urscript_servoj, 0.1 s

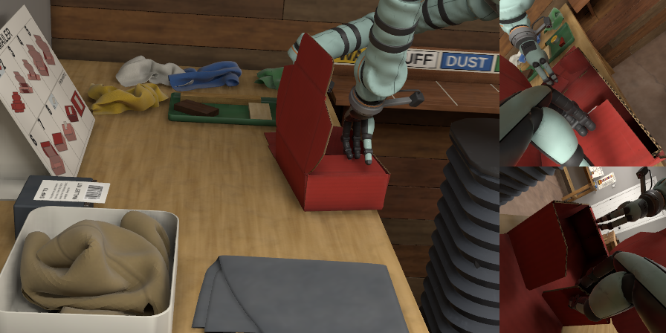R joints 45 57 -51 93 130 -58 -77, 477 -153 53, 27 28 -92, -27 94 21, 0, tips 13 33 103, 18 42 104, 4 44 104. L joints 122 34 -134 117 33 -10 87, 383 28 93, -4 13 -99, -31 94 14, 56, tips 7 24 96, 18 -44 105, 3 -46 105. Torso joints 260. Base. Camera 615 1386 645, -2 -92 -40, -100 -1 7
servoj([0.7894, 0.9879, -0.8974, 1.6186, 2.2623, -1.0183, -1.3382]) # right
rq_move(255) # right
set_thumb([0.013, 0.033, 0.103]) # right
set_index([0.018, 0.042, 0.104]) # right
set_middle([0.004, 0.044, 0.104]) # right
servoj([2.1221, 0.5881, -2.3340, 2.0472, 0.5681, -0.1746, 1.5205]) # left
rq_move(77) # left
set_thumb([0.007, 0.024, 0.096]) # left
set_index([0.018, -0.044, 0.105]) # left
set_middle([0.003, -0.046, 0.105]) # left
set_torso([0.260])
set_base([0.000, 0.000, 0.0000])

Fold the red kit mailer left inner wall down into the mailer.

servoj([0.7889, 0.9874, -0.8968, 1.6173, 2.2634, -1.0184, -1.3393]) # right
set_thumb([0.016, 0.056, 0.092]) # right
set_index([0.016, 0.026, 0.095]) # right
set_middle([0.004, 0.033, 0.098]) # right
servoj([2.1187, 0.5823, -2.3320, 2.0418, 0.5696, -0.1755, 1.5215]) # left
rq_move(60) # left
set_thumb([0.007, 0.025, 0.096]) # left
set_index([0.018, -0.050, 0.106]) # left
set_middle([0.004, -0.048, 0.107]) # left
